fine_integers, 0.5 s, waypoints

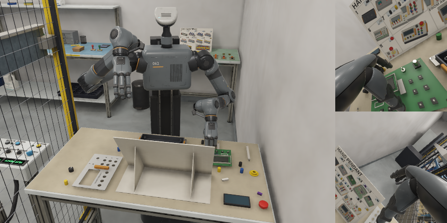R 570 -206 448, 0 0 -100, 100 0 0, 96, tips 17 -13 122, 29 106 123, 6 107 125, -18 107 121. L 460 180 66, 0 0 -100, -100 10 0, 68, tips 17 12 122, 29 -101 125, 6 -43 75, -13 -40 66. Camera 1590 -121 863, -89 7 -45, 8 100 0
57045,-20577,44843,-22217,-22206,6,9600,1684,-1260,12197,2906,10595,12350,560,10687,12460,-1797,10678,12108,45958,17985,6635,21100,-23237,-16,6771,1695,1201,12217,2853,-10093,12512,560,-4348,7482,-1310,-4017,6638

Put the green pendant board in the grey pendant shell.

57019,-20591,44811,-22221,-22199,5,9600,1683,-1259,12197,2905,10594,12350,560,10686,12460,-1797,10676,12109,46066,18035,5893,21169,-23328,-91,5073,1705,-251,12201,2795,-9226,12466,560,-4376,7426,-1321,-4020,6618
